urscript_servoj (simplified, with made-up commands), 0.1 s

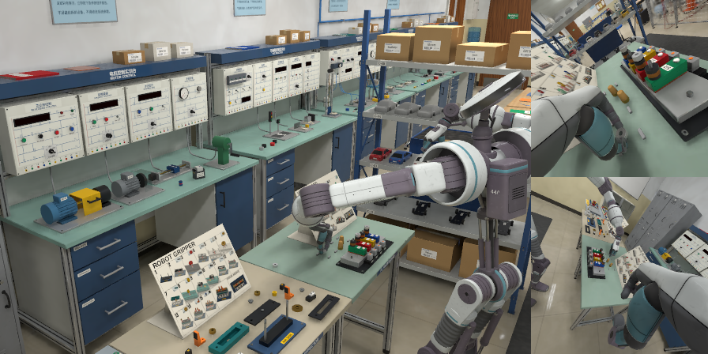R joints 108 74 -96 97 125 -72 -62, 598 -401 384, 0 0 -100, 17 99 0, 22, tips 24 29 133, 25 88 135, 9 54 92. L joints 78 63 -102 96 108 -33 -53, 593 303 28, -1 1 -100, -39 92 1, 9, tips 21 -36 153, 24 -75 155, 9 -54 86. Torso joints 557. Base. Camera -1105 1653 1169, 81 -49 -34, -52 -86 0
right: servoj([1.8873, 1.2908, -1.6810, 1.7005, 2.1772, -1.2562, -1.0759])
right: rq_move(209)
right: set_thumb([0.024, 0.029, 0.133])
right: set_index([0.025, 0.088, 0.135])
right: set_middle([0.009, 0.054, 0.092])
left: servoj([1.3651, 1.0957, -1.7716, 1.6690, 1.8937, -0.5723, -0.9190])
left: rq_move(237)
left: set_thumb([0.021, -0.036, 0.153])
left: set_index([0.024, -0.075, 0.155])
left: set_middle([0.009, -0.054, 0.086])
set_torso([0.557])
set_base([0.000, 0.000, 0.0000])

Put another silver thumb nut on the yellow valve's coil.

right: servoj([1.8863, 1.2913, -1.6814, 1.7000, 2.1777, -1.2561, -1.0772])
right: rq_move(208)
right: set_thumb([0.025, 0.029, 0.133])
left: servoj([1.4009, 1.1090, -1.7444, 1.7121, 1.8944, -0.6517, -0.9336])
left: rq_move(255)
left: set_thumb([0.023, -0.053, 0.148])
left: set_index([0.026, -0.058, 0.149])
left: set_middle([0.009, -0.054, 0.083])
set_base([0.000, 0.000, 0.0003])
